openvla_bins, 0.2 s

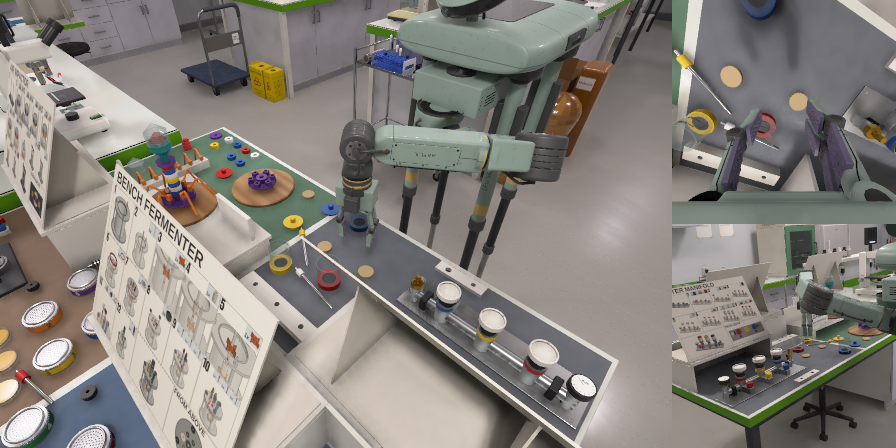R 49 22 892, 3 75 66, 94 21 -27, 56. Base. Camera 729, -2 -75 -66

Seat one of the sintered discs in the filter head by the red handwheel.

103 124 154 128 123 122 119 128 128 128
